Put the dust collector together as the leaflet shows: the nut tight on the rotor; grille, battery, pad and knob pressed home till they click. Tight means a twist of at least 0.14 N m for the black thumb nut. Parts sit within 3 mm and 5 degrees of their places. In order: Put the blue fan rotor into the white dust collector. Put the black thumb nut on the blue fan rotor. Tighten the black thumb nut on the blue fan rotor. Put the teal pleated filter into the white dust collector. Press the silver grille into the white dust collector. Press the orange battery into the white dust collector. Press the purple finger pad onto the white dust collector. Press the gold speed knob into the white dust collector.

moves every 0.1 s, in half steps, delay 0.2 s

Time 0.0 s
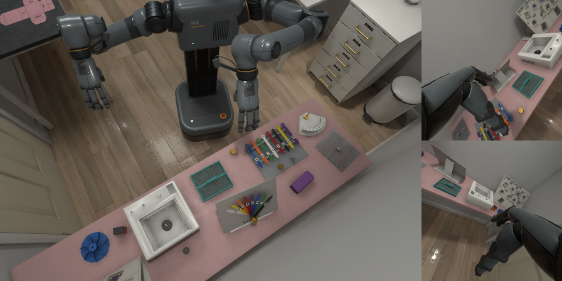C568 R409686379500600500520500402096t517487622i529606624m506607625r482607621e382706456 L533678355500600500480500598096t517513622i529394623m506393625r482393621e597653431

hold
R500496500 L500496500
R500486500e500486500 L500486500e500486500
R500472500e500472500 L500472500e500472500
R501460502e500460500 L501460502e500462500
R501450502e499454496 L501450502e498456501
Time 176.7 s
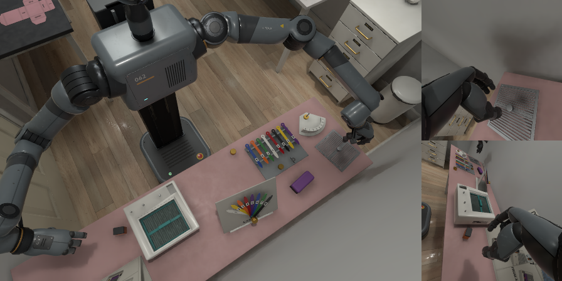C568 R401703255500600500599500487023t517519624i526573625m506544575r487540567e358690334 L660729353500600500400500502043t517483624i526423625m506423625r487459567e581649417

hold
L500512500t500499500
L498524501t500494500i500502500m500503500r500500499
L498538499t500498500m500502500r500501500
L499546498t500494499i500503500m500503499r500500499
L499550498t500501500i500501500m500501500r500500501
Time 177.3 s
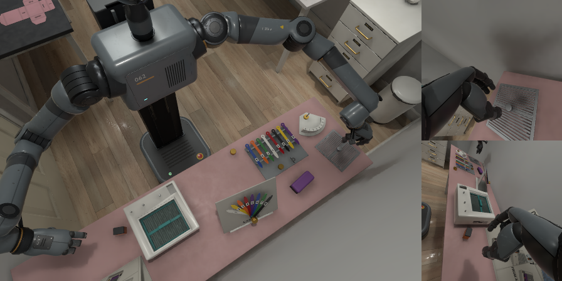C568 R401703255500600500599500487023t517519624i526573625m506544575r487540567e358690334 L660732353500600500400500502040t517481624i526424625m506424625r487459566e581652415

L498548499t500502500m500499500
L498544501m500499500
L500538500
L500528500
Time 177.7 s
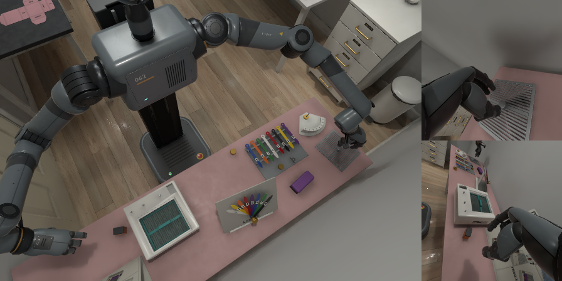C568 R401703255500600500599500487023t517519624i526573625m506544575r487540567e358690334 L659743352500600500400500502038t517480623i526426625m506425625r487460567e581657412

L500518500
L500510500
hold
L500502500
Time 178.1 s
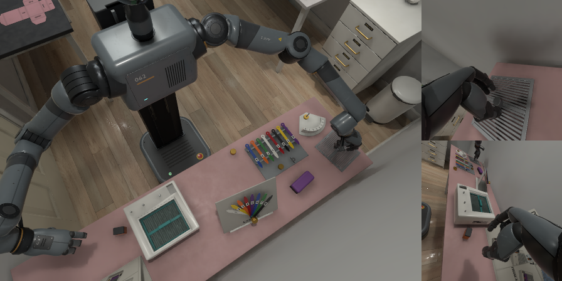C568 R401703255500600500599500487023t517519624i526573625m506544575r487540567e358690334 L659749352500600500400500502039t517481623i526426625m506425624r487460567e580660410

hold
L500500500
hold
hold
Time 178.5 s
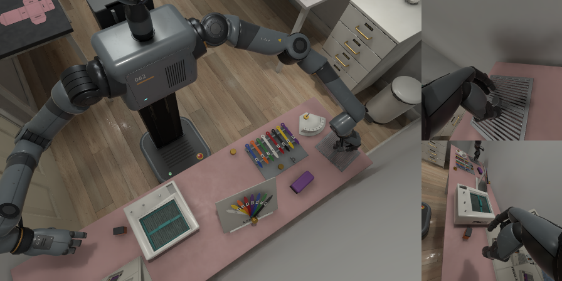C568 R401703255500600500599500487023t517519624i526573625m506544575r487540567e358690334 L659749352500600500400500502039t517481623i526426625m506425624r487460567e580661409

L500504500
L500508500
L498510501
L498510501
L498510501
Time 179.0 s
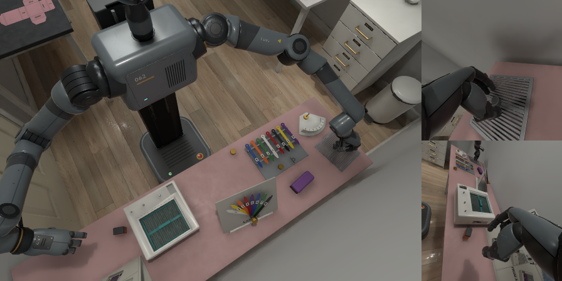C568 R401703255500600500599500487023t517519624i526573625m506544575r487540567e358690334 L659750352500600500400500502039t517481623i526426625m506425624r487460567e580661409

L500510500
L501508502
L501508502
L500510500
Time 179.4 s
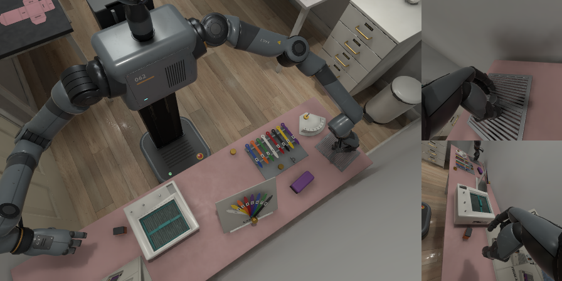C568 R401703255500600500599500487023t517519624i526573625m506544575r487540567e358690334 L659752352500600500400500502039t517481623i526426625m506425624r487460567e579663408

L500510500
hold
L500500500
hold
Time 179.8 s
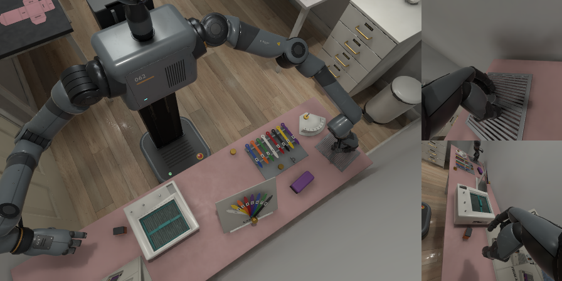C568 R401703255500600500599500487023t517519624i526573625m506544575r487540567e358690334 L659754352500600499400500502039t517481623i526426624m506425624r487460567e579664408

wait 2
Li500499500
hold
Lt500495500i500504500m500504500
L500498500
Lm500504500
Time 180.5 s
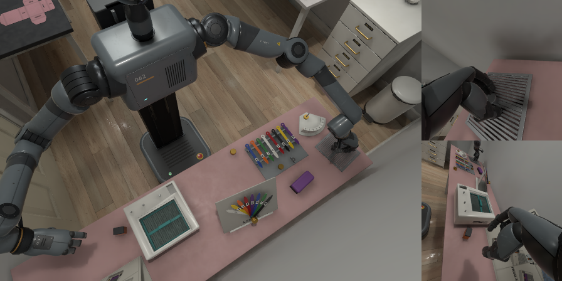C568 R401703255500600500599500487023t517519624i526573625m506544575r487540567e358690334 L659754352500600500400500502039t517481623i526426624m506426624r487460567e579664408

Lt500496500i500504500m500504500
Lt500497500i500504500m500504500
Lt500496500i500504500m500504500
Lt500496500i500504500m500504500
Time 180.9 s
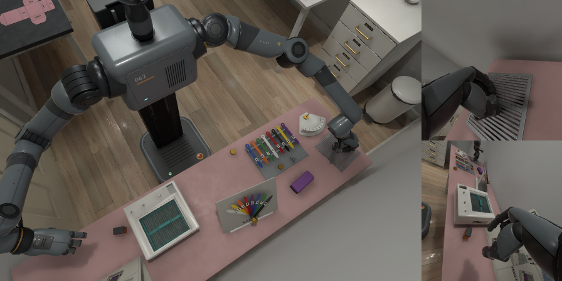C568 R401703255500600500599500487023t517519624i526573625m506544575r487540567e358690334 L659753352500600500400500502027t517475623i525431625m506431624r487460567e579663408

Lt500496500i500504500m500504500
Lt500496500i500504500m500504500
Lt500502500i500505500m500504500
Li500505500m500504500
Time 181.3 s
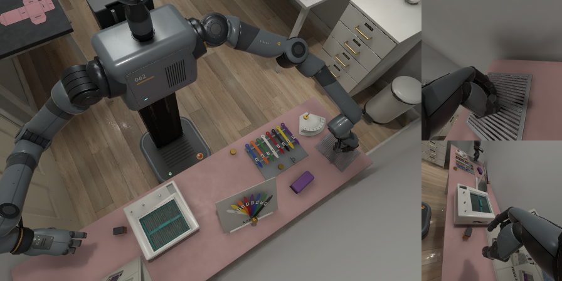C568 R401703255500600500599500487023t517519624i526573625m506544575r487540567e358690334 L659753352500600500400500502019t517472624i525436625m506436624r487460567e579663408

Li500505500m500504500
Lt500501500i500501500m500504500
Li500499500m500504500
Lm500505500
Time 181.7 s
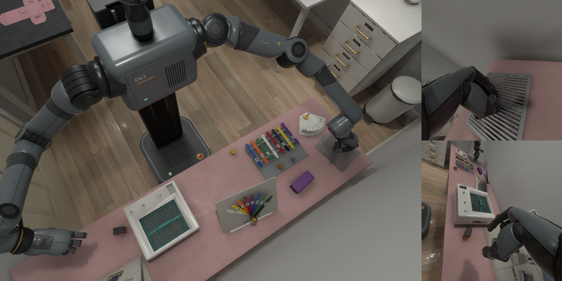C568 R401703255500600500599500487023t517519624i526573625m506544575r487540567e358690334 L660753352500600500400500502017t517474624i525441625m506441624r487460567e579663408

Lt500498500i500501500m500500499
Lt501490498i500505498m500503498r500500499
Lt501483496i499509497m500505497r500500497
Lt501486497i499507498
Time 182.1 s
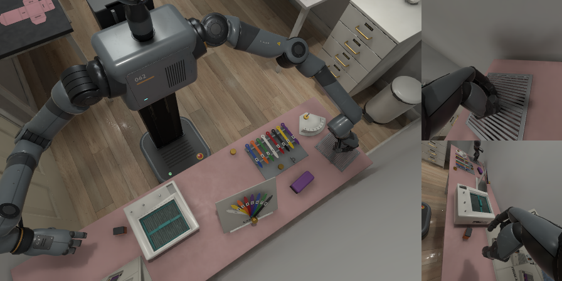C568 R401703255500600500599500487023t517519624i526573625m506544575r487540567e358690334 L659753352500600500400500502014t517473623i525441624m506443624r487460567e579663408

L500490500t501486496i499508498m500507497r500500497
L500472500r500500497
L498450501t502484495i499510496m500509496r500500497
L492428502t502483495i499511496r500500497
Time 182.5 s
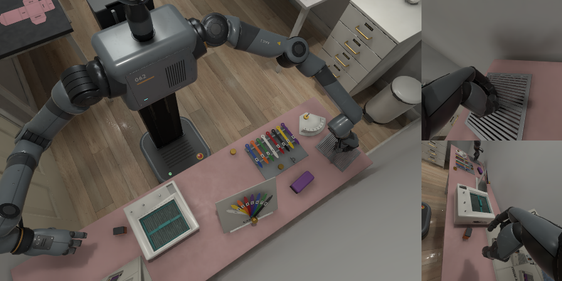C568 R401703255500600500599500487023t517519624i526573625m506544575r487540567e358690334 L659751352500600500400500502010t517470623i525442625m506444624r487460563e580662409

L484414503500502500500t502480494i499512496m500510496r500500497
L476412505500506500500t502478493i499512496
L470414505500508500500m500510495r500499497
L464418506501510502500
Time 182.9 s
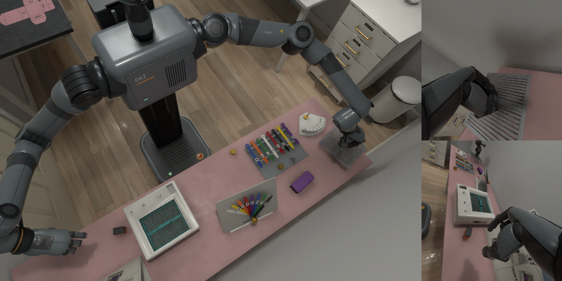C568 R401703255500600500599500487023t517520624i526573625m506544575r487540567e358690334 L656735353501600499400501504010t517470623i524442625m506445624r487459560e581650418

L458424506501510502500
L451432504501510502500r500499499
L443440496501512502500
L432450489500514500500
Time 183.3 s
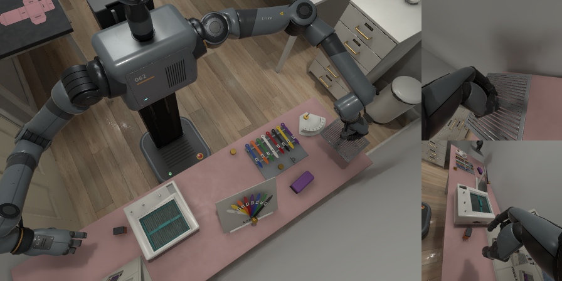C568 R401703255500600500599500487023t517519624i526573625m506544575r487540567e358690334 L648719354501600499401501511009t517470623i524443625m506445624r487458557e580640429

L424460483500516500500
L417466481501518502500
L415468481501518502500
L415472479501516502500
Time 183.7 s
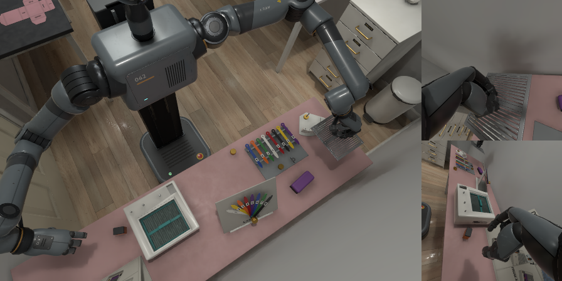C568 R401703255500600500599500487023t517519624i526573625m506544575r487540567e358690334 L632710351501600499403501522009t517470623i524443625m506445624r487458557e577634436

L415474479501516502500
L413472480501516502500
L415470481501516502500
L417470481501516502500
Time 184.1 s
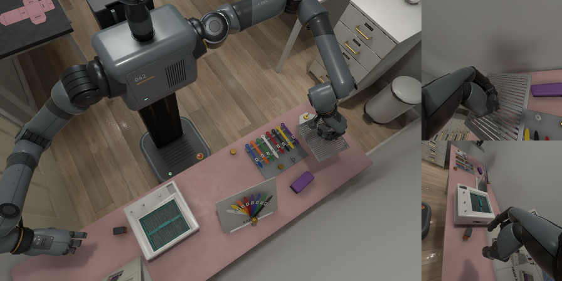C568 R401703255500600500599500487023t517519624i526573625m506544575r487540567e358690334 L614704347501600499406501534009t517470623i524443625m506445624r487458557e575630440

L419474478500518500500
L419480474500518500500
L418488470501520502500
L418492463501522502500
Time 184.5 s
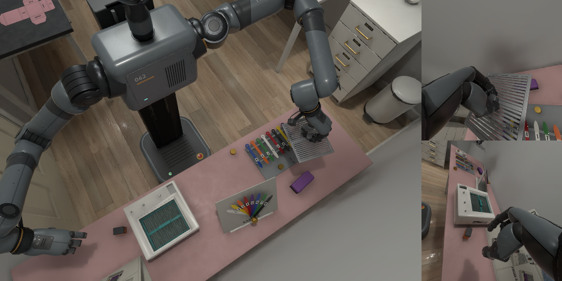C568 R401703255500600500599500487023t517519624i526573625m506544575r487540567e358690334 L596698342501600499411501546009t517470623i524443625m506445624r487458557e574628440

L418496462500522500500
L418498462500522500500e513506465
L418498462501522502500
L420498461501522502500
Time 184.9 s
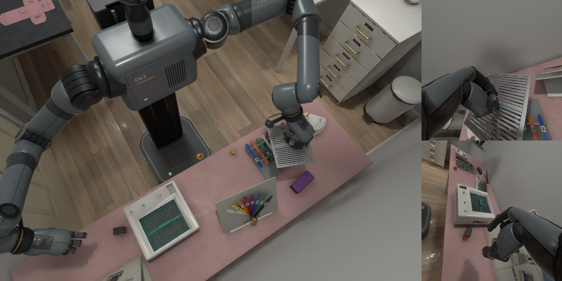C568 R401703255500600500599500487023t517519624i526573625m506544575r487540567e358690334 L578698334501600499420501560009t517470623i524443625m506445624r487458557e576630434

L420500461500524500500
L422502462498524501500
L422502462498522501500
L420502461500522500500
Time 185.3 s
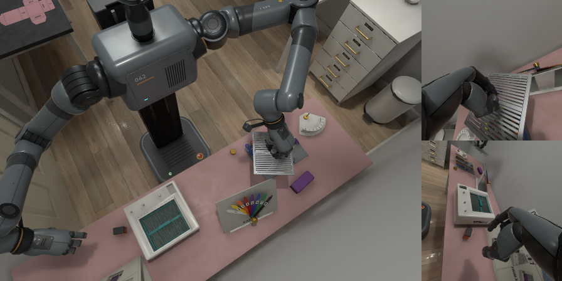C568 R401703255500600500599500487023t517519624i526573625m506544575r487540567e358690334 L561698326500600499431500573009t517470623i524443625m506445624r487458557e579633424

L420500461500522500500
L422500460500522500500e502510435
L422500460501524502500
L420498461501524502500
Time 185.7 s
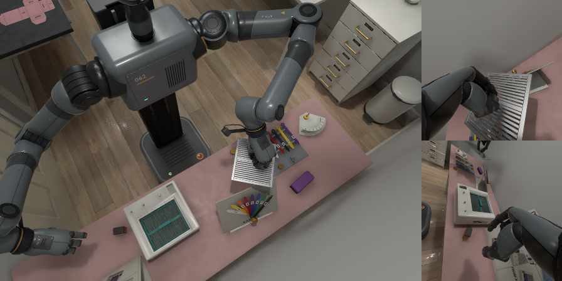C568 R401703255500600500599500487023t517519624i526573625m506544575r487540567e358690334 L544698317500600500444501583009t517470623i524443625m506445624r487458557e581637410

L420496461498522501500
L420496461498522501500
L420498461500522500500
L420500461500522500500
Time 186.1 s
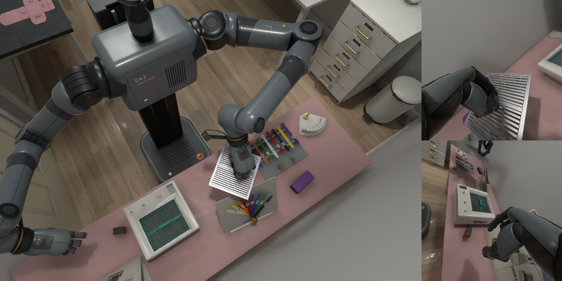C568 R401703255500600500599500487023t517519624i526573625m506544575r487540567e358690334 L526698308500600500459500591009t517469623i524443625m506445624r487458557e579640395

L422500460498522501500
L422500462498522501500
L424500460498524501500
L425504457498522501500
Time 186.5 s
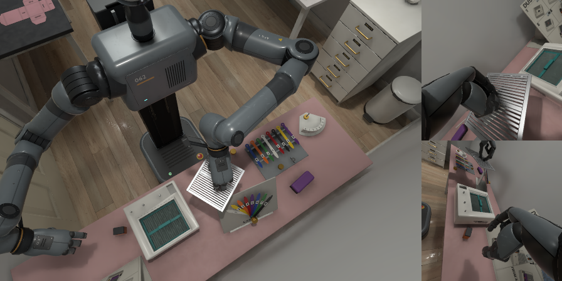C568 R401703255500600500599500487023t517519624i526573625m506544575r487540567e358690334 L509698300500600500475500597009t517469623i524443625m506445624r487458557e573642380

L428510452500520500500
L429514450500520500500
L430516447499520502500
L434514446499520502500
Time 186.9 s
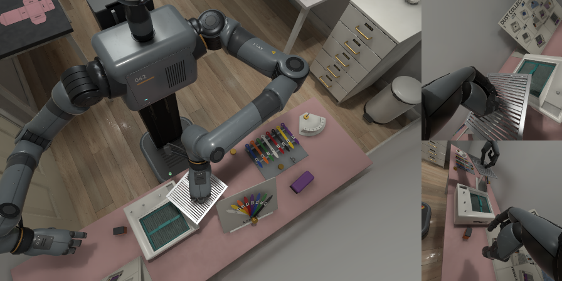C568 R401703255500600500599500487023t517519624i526573625m506544575r487540567e358690334 L493700289500600500491500600009t517469623i524443625m506445624r487458557e564645366

L436516446498518501500
L436518446498518501500
L437522448498520501500
L444524450498520501500
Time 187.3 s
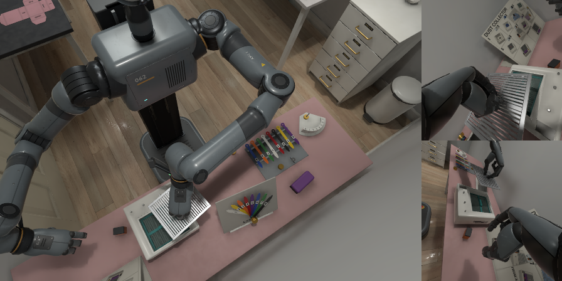C568 R401703255500600500599500487023t517519624i526573625m506544575r487540567e358690334 L479704277500600500505500600009t517469623i524443625m506445624r487458557e552648355

L452534458498516501500
L466548468498510501500
L479560479
L490564488499502502500
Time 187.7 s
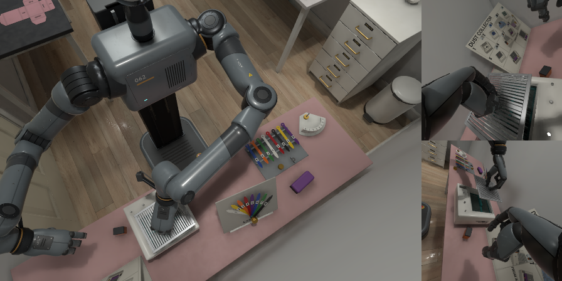C568 R401703255500600500599500487023t517519624i526573625m506544575r487540567e358690334 L468712268500600500517500598009t517469623i524443625m506445624r487458557e541653348

L498556494
L500540500
L501524502
L501514502
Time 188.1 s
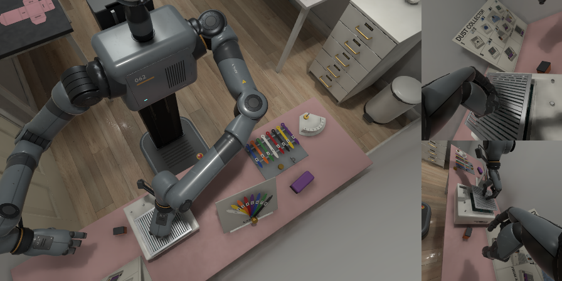C568 R401703255500600500599500487023t517519624i526573625m506544575r487540567e358690334 L467724266499600500518500598009t517469623i524443625m506445624r487458557e537658348

L501506502
hold
hold
hold
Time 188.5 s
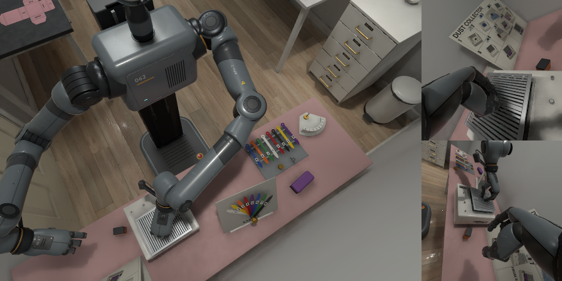C568 R401703255500600500599500487023t517519624i526573625m506544575r487540567e358690334 L467726267499600500518501598009t517469623i524443625m506445624r487458557e537659348

hold
L500500500
L501504502
L501506504e501512504
L499506504501502502500
L499506502
L501508502501502502500
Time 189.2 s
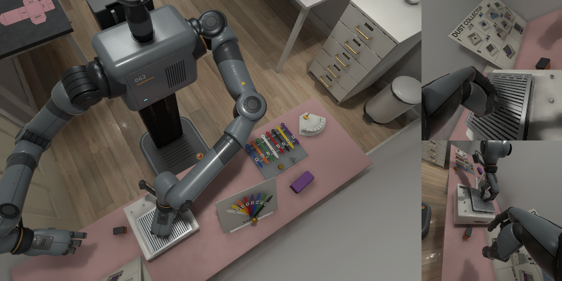C568 R401703255500600500599500487023t517519624i526573625m506544575r487540567e358690334 L467727267499600500518501598009t517469623i524443625m506445624r487458557e537661349

L501508502i499513495m500509496r500499499
L501508502
L501506502
L500506500
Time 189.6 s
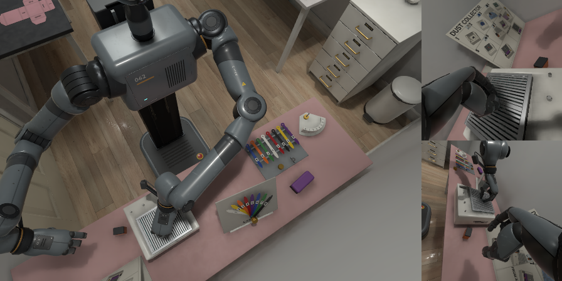C568 R401703255500600500599500487023t517519624i526573625m506544575r487540567e358690334 L467729267498600500520500598009t517469623i524443625m506445624r486457556e538662349

L500508500
L501508502
L501508502
L500506500
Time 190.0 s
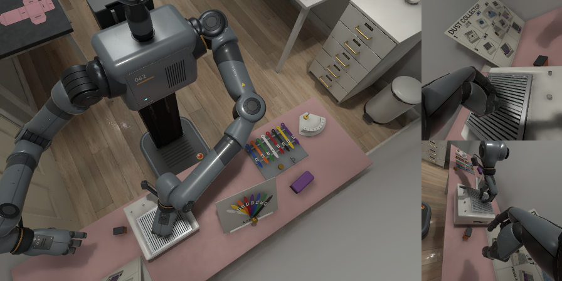C568 R401703255500600500599500487023t517519624i526573625m506544575r487540567e358690334 L467731267498600500520500598009t517469623i524443625m506445624r486457556e537663349

L500506500
L500498500
hold
hold
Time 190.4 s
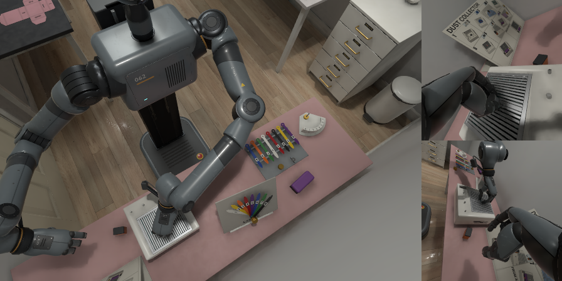C568 R401703256500600500599500487023t517519624i526573625m506544575r487540567e358690334 L467732267498600500520501598009t517469623i524443625m506445624r486457556e537664349

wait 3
L502498501
L502502501
L502508501
L502512501
L502516501
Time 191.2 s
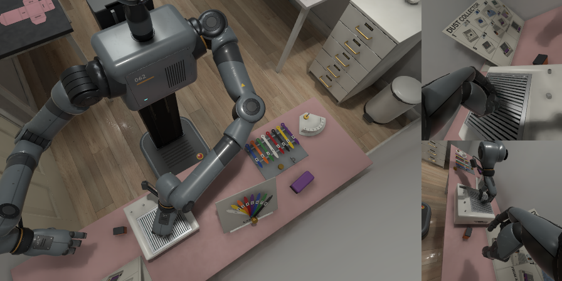C568 R401703255500600500599500487023t517519624i526573625m506544575r487540567e358690334 L466732267497600500520501598009t517469623i524443625m506445624r486457556e537664349

L502514499
hold
hold
L502512501
hold
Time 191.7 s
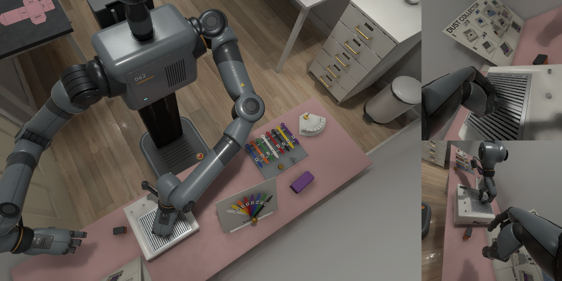C568 R401703256500600500599500487023t517519624i526573625m506544575r487540567e358690334 L466732267497600500520501598009t517469623i524443625m506445624r486457556e537664349

hold
hold
L502510501
L502508499
L502504499
hold
L500502500
hold
hold
L501500502
L501496502
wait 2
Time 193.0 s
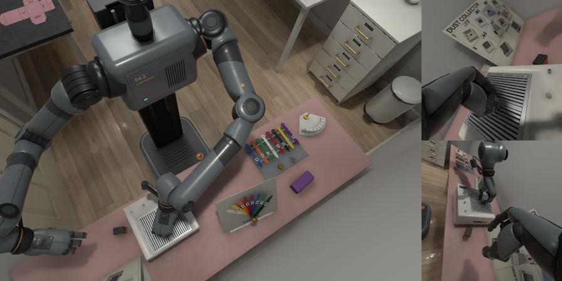C568 R401703255500600500599500487023t517520624i526573625m506544575r487540567e358690334 L466732267498600500520500598009t517469623i524443625m506445624r486457556e537663349

hold
Lt501489497i500507498m500505498
Lt500501500i500501500m500501500
Li500499500m500499500
Lt500501500i500499500m500498500
L501498502t500501499i500498499m500498499
Lt500502500i500498500m500497500
Lt500508499i501490499m500488499r500502504
Lt500512500i502483499m500480499r500501505
